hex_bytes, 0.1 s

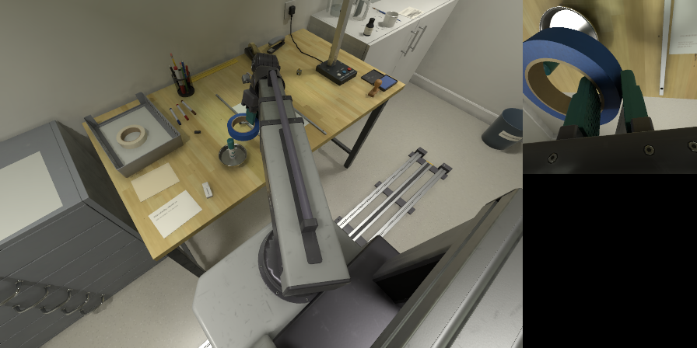R -25 574 606, -20 97 -16, 76 26 60, 24. Base. Camera 727, 0 84 54, 100 0 0

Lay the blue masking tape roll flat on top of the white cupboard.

800800800800800800CE380072F7FE
